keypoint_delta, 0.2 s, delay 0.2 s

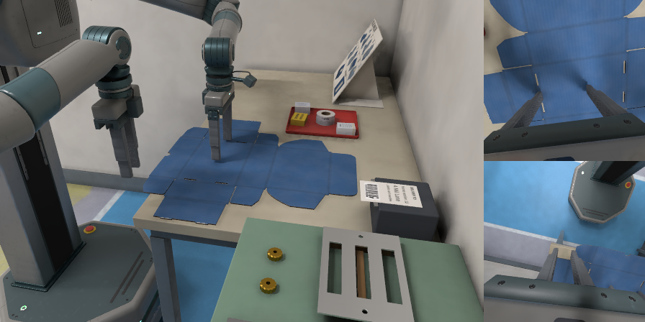R -246 435 736, 2 100 -1, 13 1 99, 33. L -60 509 978, 0 100 0, -22 0 -98, 112. Base. Camera 1313, 0 50 87, 100 1 0

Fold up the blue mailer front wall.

R503523579508500515502500486 L500500500500499500500499500 B500500500
